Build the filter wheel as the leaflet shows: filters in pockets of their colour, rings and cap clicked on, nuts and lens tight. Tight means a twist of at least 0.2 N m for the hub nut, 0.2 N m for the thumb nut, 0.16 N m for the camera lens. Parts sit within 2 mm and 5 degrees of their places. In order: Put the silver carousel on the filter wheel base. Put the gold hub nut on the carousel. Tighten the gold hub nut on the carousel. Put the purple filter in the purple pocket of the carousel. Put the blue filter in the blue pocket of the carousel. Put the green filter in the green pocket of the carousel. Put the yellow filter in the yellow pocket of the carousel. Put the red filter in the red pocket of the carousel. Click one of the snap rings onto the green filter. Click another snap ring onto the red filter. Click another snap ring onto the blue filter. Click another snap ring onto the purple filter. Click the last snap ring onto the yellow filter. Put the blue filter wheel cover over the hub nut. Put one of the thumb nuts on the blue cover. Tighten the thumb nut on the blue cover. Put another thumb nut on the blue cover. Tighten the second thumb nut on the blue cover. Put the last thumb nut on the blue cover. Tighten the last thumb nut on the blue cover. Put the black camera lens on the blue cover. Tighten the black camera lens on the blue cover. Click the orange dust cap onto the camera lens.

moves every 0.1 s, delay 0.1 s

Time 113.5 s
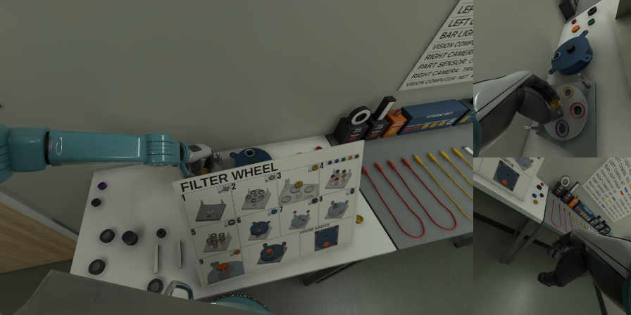C552 R618633230500600500519500598044t515517624i524576626m507577625e565581157 L474643346499600500438500422017t516469624i524438626m506437625e399562300 E510552

L500500500500526500500
L500499501500518500500t501484495i498509497e513475514
L500499501500507500500t501488497i499506498m500506498
L500499501t501487496i499507498
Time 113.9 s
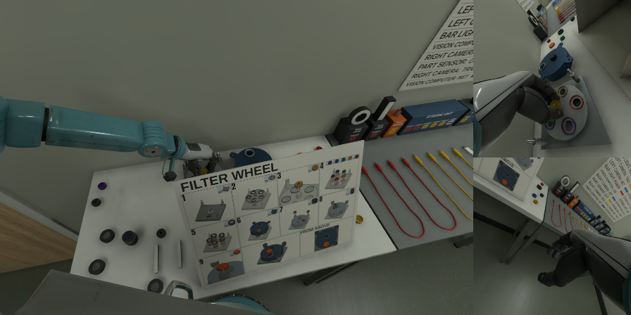C552 R618633230500600500519500598044t515517624i524576626m507577625e565581157 L474643346500600500414500448017t516469624i524438626m506437625e403551306 E510552

Lt501485496i499508498
Lt501487496i498507498
L500499500500499500500t500494498i499503499m500503499
L500499500500497500500t500501500i499500500m500499500
